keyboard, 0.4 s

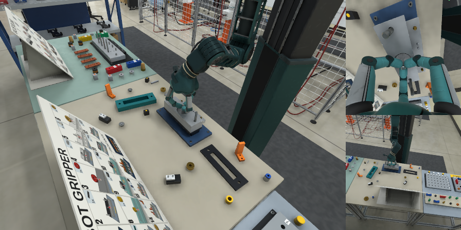R 55 473 545, 2 100 -3, 98 -3 -20, 5, tips 0 -11 135, 9 5 136, -9 5 136. Base. Camera 551, 2 68 73, 100 -4 0

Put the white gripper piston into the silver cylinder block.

> f4 w1 x5
